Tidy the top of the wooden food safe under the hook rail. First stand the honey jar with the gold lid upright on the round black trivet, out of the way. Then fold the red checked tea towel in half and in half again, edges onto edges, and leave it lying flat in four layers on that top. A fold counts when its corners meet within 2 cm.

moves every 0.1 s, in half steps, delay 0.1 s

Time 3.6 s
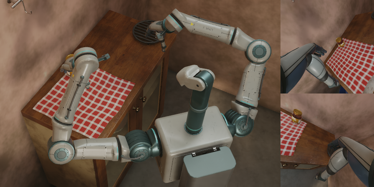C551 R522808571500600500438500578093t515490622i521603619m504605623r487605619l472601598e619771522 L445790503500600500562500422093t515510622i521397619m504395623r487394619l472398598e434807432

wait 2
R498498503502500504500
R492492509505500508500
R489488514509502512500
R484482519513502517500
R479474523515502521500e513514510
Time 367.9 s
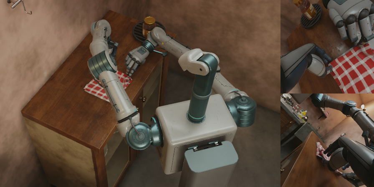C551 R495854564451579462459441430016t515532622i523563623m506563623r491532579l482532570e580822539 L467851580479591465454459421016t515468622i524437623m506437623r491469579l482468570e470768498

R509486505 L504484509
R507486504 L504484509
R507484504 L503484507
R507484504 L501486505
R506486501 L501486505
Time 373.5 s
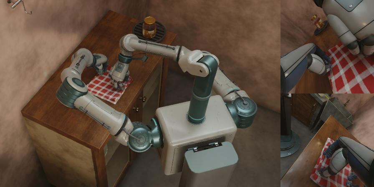C551 R485858547505600507448509415039t510503623i524557622m506556622r491531578l482533570e572808538 L460858569502600504448505414005t515462622i524442622m506442623r491468579l482468570e444773471

Rt499490499
hold
hold
hold
Li498495501m498495500
hold
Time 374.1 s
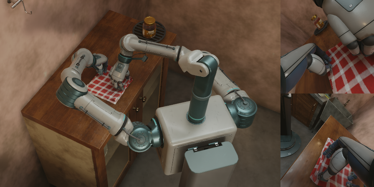C551 R485858547505600507448509415049t508492622i524557622m506556622r491531578l482533570e572808538 L460858569502600504448505414005t515462622i524442622m506442623r491468579l482468570e444773471

Li498492501m499494500
Li498492501m500493501
Li498492501m500492501
Li499492500m500492501
Li500492500m499492501
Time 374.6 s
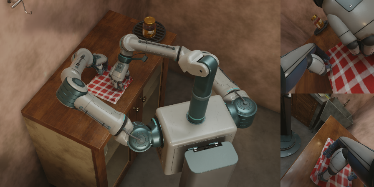C551 R485858547505600507448509415049t508492622i524557622m506556622r491531578l482533570e572808538 L460858569502600504448505414016t515462622i520430624m505431623r491468579l482468570e444773471

Li500492500m499492501
Li500492500m500492500
Li500492500m500492500
Li501492499m500492500
Li501492499m500492500
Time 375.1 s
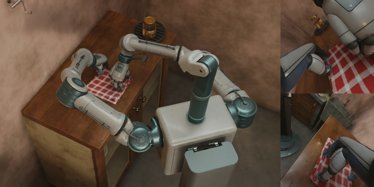C551 R485858547505600507448509415049t508492622i524557622m506556622r491531578l482533570e572808538 L460858569502600504448505414029t515462622i520417624m504420624r491468579l482468570e444773471

Li501492499m500492500
Li500493499m500492499
Lm500492499
hold
hold
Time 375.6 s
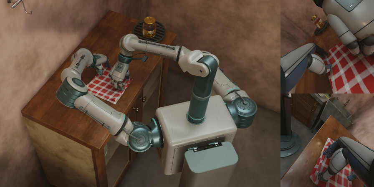C551 R485858547505600507448509415049t508492622i524557622m506556622r491531578l482533570e572808538 L460858569502600504448505414040t515462622i521407622m504408623r491468579l482468570e444773471

hold
R501504503497500501500 L499504502497500501500
R501504503493500503500 L499504502496500502500
R502504504492500505500 L501504503495500504500
R502506504492500505500 L502504501493500503500
R501506503492500505500 L502504501493500503500
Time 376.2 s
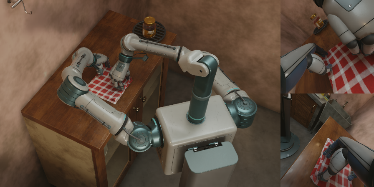C551 R485858547502600504448504415049t508492622i524557622m506556622r491531578l482533570e573809539 L460858569501600502449502414041t516462622i521407622m504406623r491468579l482468570e445772472

R501506503493500503500
L499504502497500501500
hold
hold
R500498500 L500498500
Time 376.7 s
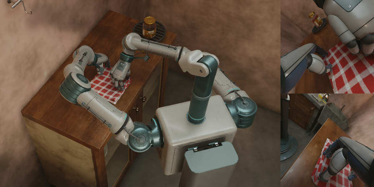C551 R485858547500600500448500415050t508492621i524557622m506556622r491531578l482533570e573810539 L460858569499600499449498414041t515462622i521407622m504406623r491468579l482468570e447771474

R500492500 L500492500
R499486502497500501500 L500486500
R500482500 L500480500
R501480498 L500480500
R500480500 L500480500
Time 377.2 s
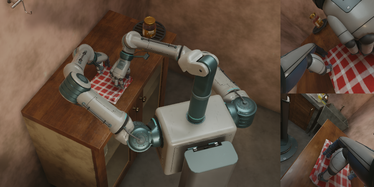C551 R485855547500600499448499415051t508492621i524557622m506558623r491531578l482533570e573809539 L460855569499600498449498414041t516463622i521407622m504406623r491468579l482468570e447769473

R501482503495500504500 L499482502
R503482502492500509500 L499482502
R507484504490502513500 L499480502
R510484506487502513500e523518509 L500480500503500499500
R512484507487502513500 L500480500
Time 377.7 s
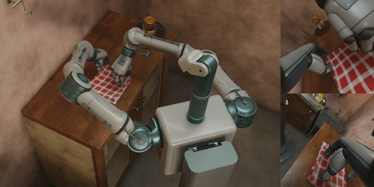C551 R485850547494600494448492415051t508492621i524557622m506558623r491531578l482533570e576808540 L460850569499600498449498414041t516463622i521407622m504406623r491468579l482468570e448767472

R513484510489502514500 L497482501
R516484512489502514500 L496482502501500498500
R520484514487500513500 L496482502
R521486515487500513500 L496482502
R523488516487502513500 L496484502503500499500
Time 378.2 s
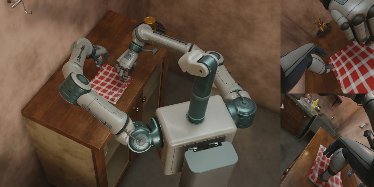C551 R489846550480597483449475418051t508492621i524557622m506558623r491531578l482533570e583812543 L459845569500600500449500414041t516463622i521407622m504406623r491468579l482468570e448766470

R524490514487502513500 L496488502
R525490517487502513500 L496488502
R525492517488500512500 L495488504
R524492514491500511500 L495490504501500498500
R524492514491502511500 L493492503
